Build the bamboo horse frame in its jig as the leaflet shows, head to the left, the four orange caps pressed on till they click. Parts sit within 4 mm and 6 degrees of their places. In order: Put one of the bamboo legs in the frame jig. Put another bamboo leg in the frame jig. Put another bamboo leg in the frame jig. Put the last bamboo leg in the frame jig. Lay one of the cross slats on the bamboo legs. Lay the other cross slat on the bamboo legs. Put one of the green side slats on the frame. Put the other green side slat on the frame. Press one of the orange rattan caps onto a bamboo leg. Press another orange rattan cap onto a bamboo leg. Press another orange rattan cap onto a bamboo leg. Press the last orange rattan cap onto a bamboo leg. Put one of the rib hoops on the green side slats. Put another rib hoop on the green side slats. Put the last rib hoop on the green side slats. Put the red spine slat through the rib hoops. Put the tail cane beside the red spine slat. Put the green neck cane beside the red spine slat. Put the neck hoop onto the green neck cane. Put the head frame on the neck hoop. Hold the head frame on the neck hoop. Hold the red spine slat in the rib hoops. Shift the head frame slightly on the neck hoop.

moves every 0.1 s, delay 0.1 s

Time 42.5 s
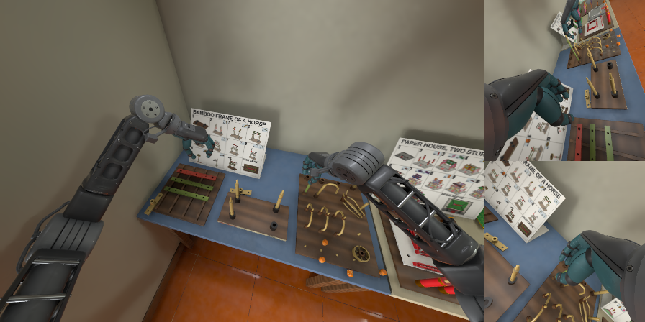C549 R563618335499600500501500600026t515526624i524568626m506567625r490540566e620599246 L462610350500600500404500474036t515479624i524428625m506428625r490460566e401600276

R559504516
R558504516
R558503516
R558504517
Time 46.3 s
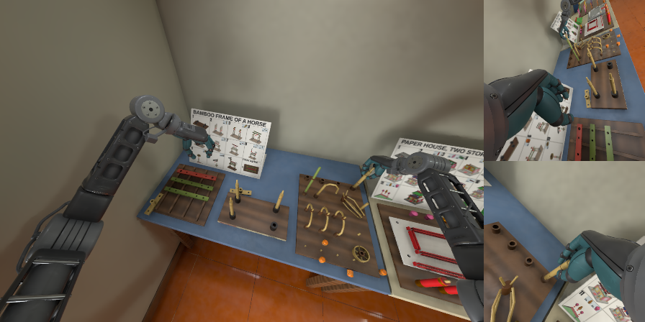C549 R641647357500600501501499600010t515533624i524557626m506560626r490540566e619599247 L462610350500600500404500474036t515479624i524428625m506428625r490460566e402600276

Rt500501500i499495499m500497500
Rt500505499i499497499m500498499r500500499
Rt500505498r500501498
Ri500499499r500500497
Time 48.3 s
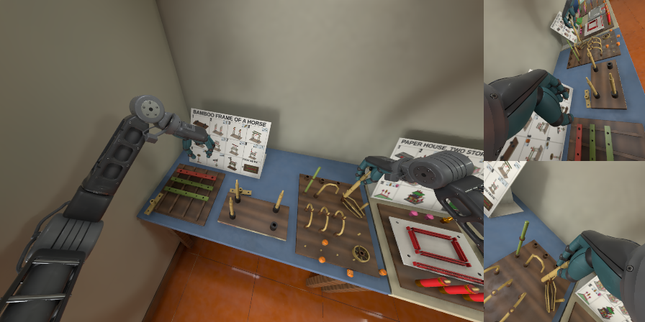C549 R608622333500600501501499600006t515534624i524553626m506558626r490541561e634593225 L462610350500600500404500474036t515479624i524428625m506428625r490460566e402600276

R448489473
R448489476
R447489478
R445489480
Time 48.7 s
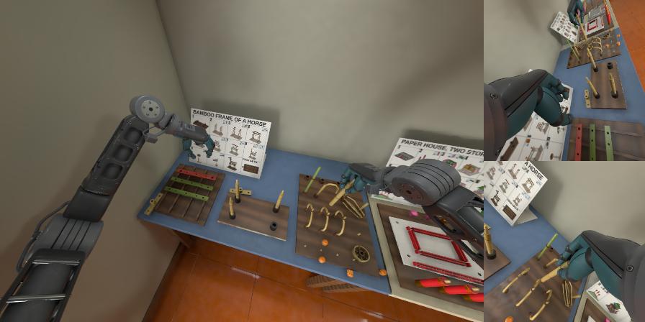C549 R587618322500600501501499600006t515534624i524553626m506558626r490541561e635592223 L462610350500600500404500474036t515479624i524428625m506428625r490460566e402600276

R445489482
R444489485e484507530
R443489486
R443491487t500504499i499499500m500497498
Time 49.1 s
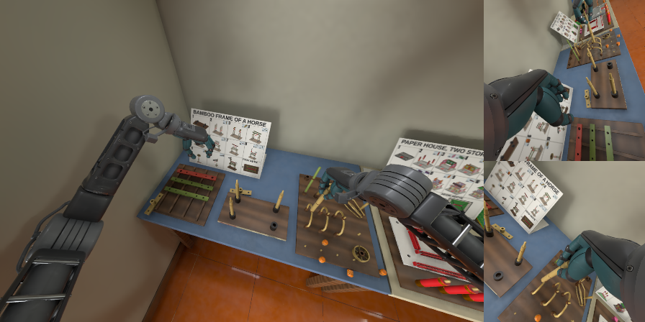C549 R561613315499600500501500600006t515534624i524553626m506558626r490541561e628596236 L462610350500600500404500474036t515479624i524428625m506428625r490460566e402600276

R443496488
R448507489
R454520490
R467532492
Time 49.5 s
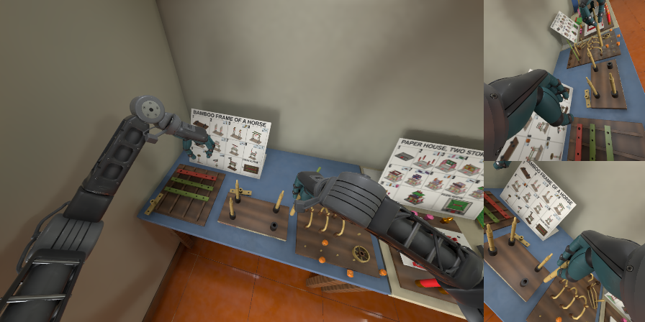C549 R542614310499600500501500600006t515534624i524554626m506557625r490541561e619600247 L462610351500600500404500474036t515479624i524428625m506428625r490460566e402601276

R478539494
R490540497
R496535499e502511491
R499525500
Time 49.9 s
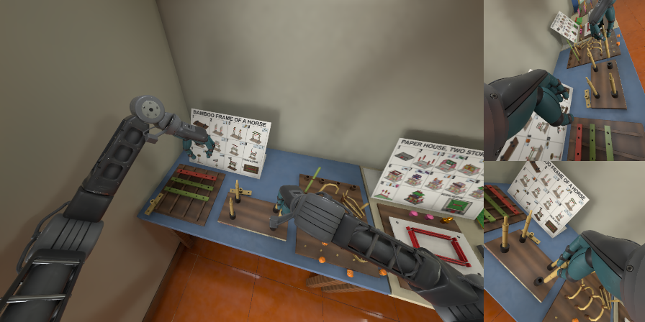C549 R534629309499600499501501600006t515534624i524554626m506557625r490541561e613607248 L462610350500600500404500474036t515479624i524428625m506428625r490460566e402601276

R500515500
R500507500
R500503500
hold
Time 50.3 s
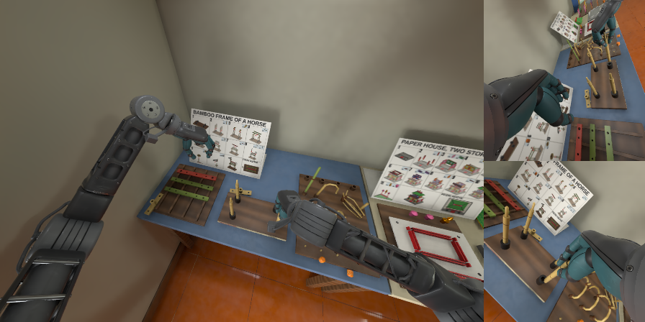C549 R534635308499600500501500600006t515534624i524554626m506557625r490541561e614609246 L462610350500600500404500474036t515479624i524428625m506428625r490460566e402601276

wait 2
R499501501
R497502502
R496502502
R495502502
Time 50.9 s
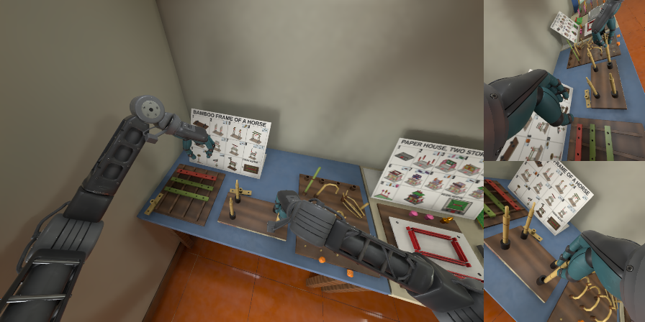C549 R534636309499600500501500600006t515534624i524554626m506557625r490541561e614610246 L462610350500600500404500474036t515479624i524428625m506428625r490460566e401601276

R496502502
R497503502
R499504501
R500504500
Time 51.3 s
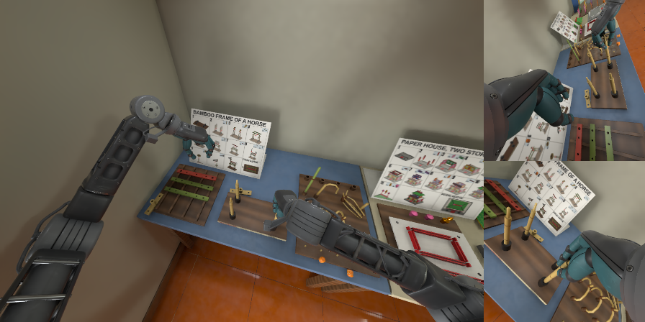C549 R532637310499600500501500600006t515534624i524554626m506557625r490541561e612610247 L462610350500600500404500474036t515479624i524428625m506428625r490460566e402601276

R500504499
R500504500
R500504500t499504499m500498500
R501504500
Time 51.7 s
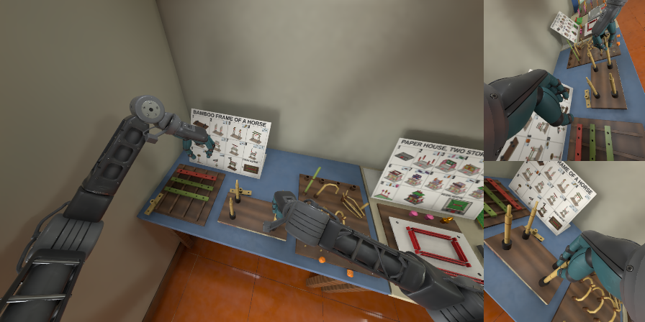C549 R532639310499600499501501600006t515534624i524554626m506557625r490541561e612611247 L462610350500600500404500474036t515479624i524428625m506428625r490460566e401601276

R502504500
R502505500
R502505500
R503506500
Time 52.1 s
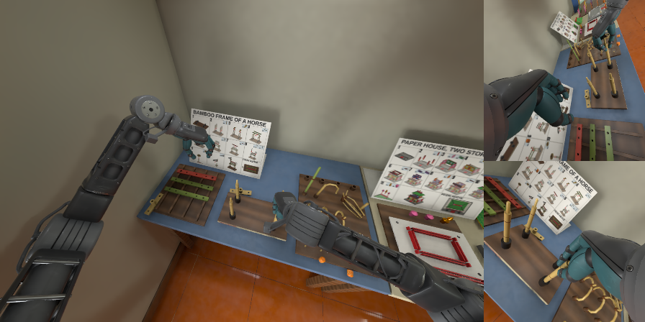C549 R533640310499600500501500600006t515535624i524554626m506558626r490541561e613612246 L462610350500600500404500474036t515479624i524428625m506428625r490460566e402601276

R503505499
R503506499
R501505500
R500506500
